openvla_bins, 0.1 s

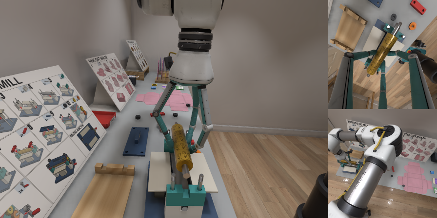R 44 80 381, -5 92 38, 100 4 4, 31, tips 0 -25 200, 16 12 199, -16 13 199. Base. Camera 364, 5 -92 -38

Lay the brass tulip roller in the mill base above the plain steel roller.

128 129 128 128 128 128 24 128 128 128 128 128 128 128 128 128 128 128 128
